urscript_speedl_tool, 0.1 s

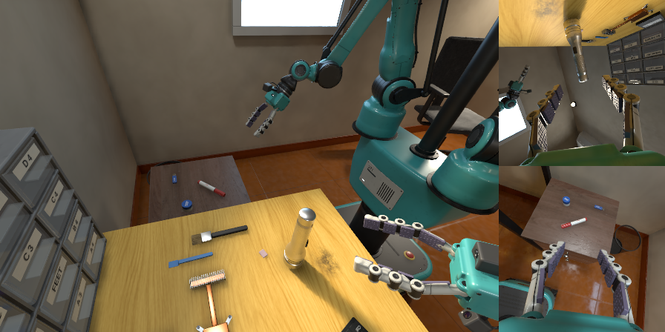R 37 436 764, -58 77 -25, -39 0 92, 68. L 207 318 201, -83 24 50, -51 0 -86, 80. Camera 1228, 3 64 77, 100 -4 0

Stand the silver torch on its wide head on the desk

speedl(in_tool([0.000, 0.000, 0.000, 0.00, 0.00, 0.00]), a=5) # right
rq_move(106) # right
speedl(in_tool([0.000, 0.000, 0.000, 0.00, 0.00, 0.00]), a=5) # left
rq_move(80) # left
